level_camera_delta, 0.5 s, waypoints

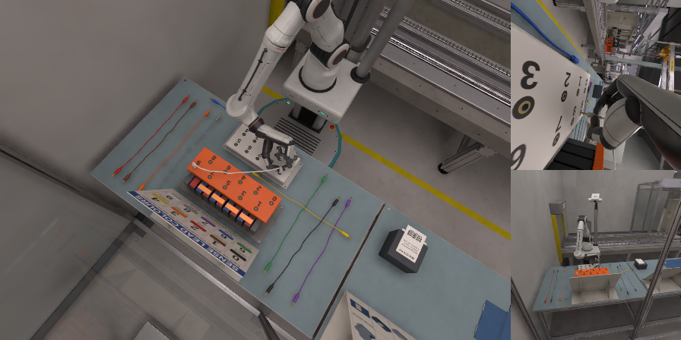R 158 1030 379, 13 50 -86, 99 -7 11, 0, tips 24 51 155, 26 77 157, 9 63 89, -14 61 80, -31 59 72. Base. Camera 1113, 5 94 35, 100 -5 0

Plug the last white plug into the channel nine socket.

R500506500500500500501t501510495i502490494m500500500r500500500l501499501 B500500500
